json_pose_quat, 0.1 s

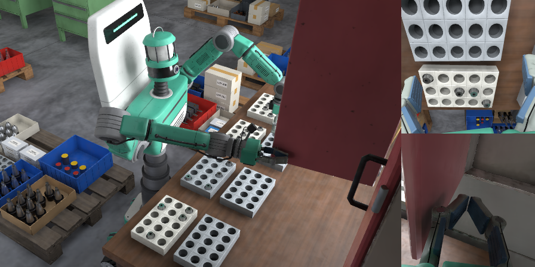R 638 -402 1302, 100 6 0, 6 -100 0, 3. L 544 224 989, 0 0 -100, 0 -100 0, 116. Base. Camera 671 -1402 2100, -24 77 -60, 94 33 4
{"right": {"position": [0.638, -0.402, 1.302], "rotation": [0.020, -0.708, -0.020, -0.706], "gripper": 0.003}, "left": {"position": [0.544, 0.224, 0.989], "rotation": [0.001, -1.000, 0.000, 0.001], "gripper": 0.116}, "base": [0.000, 0.000, 0.000]}

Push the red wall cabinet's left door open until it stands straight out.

{"right": {"position": [0.636, -0.371, 1.302], "rotation": [0.027, -0.708, -0.026, -0.705], "gripper": 0.006}, "left": {"position": [0.544, 0.224, 0.990], "rotation": [0.000, -1.000, 0.000, 0.001]}}
